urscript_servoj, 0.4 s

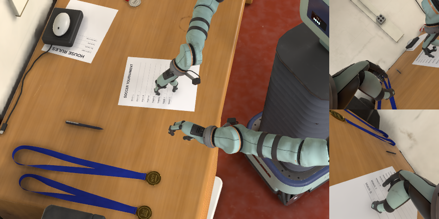R joints 38 43 -40 97 44 -90 93, 550 -249 773, 1 0 -100, 95 -32 1, 29, tips 13 11 104, 13 68 105, 5 37 62. L joints 82 41 -85 78 47 -6 43, 634 -13 913, 31 -39 -86, -54 68 -50, 30, tips 12 -18 104, 18 -61 105, 3 -61 105. Torso joints 231. Camera 953 576 2253, -21 -45 -87, -85 52 -6
servoj([0.6565, 0.7566, -0.6934, 1.6949, 0.7656, -1.5637, 1.6243]) # right
rq_move(163) # right
set_thumb([0.013, 0.011, 0.104]) # right
set_index([0.013, 0.068, 0.105]) # right
set_middle([0.005, 0.037, 0.062]) # right
servoj([1.4352, 0.7109, -1.4877, 1.3700, 0.8287, -0.1126, 0.7511]) # left
rq_move(161) # left
set_thumb([0.012, -0.018, 0.104]) # left
set_index([0.018, -0.061, 0.105]) # left
set_middle([0.003, -0.061, 0.105]) # left
set_torso([0.231])

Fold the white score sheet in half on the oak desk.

servoj([0.6551, 0.7049, -0.7088, 1.7079, 0.7395, -1.6168, 1.6691]) # right
rq_move(164) # right
set_thumb([0.013, 0.010, 0.104]) # right
rq_move(162) # left
set_thumb([0.012, -0.018, 0.105]) # left
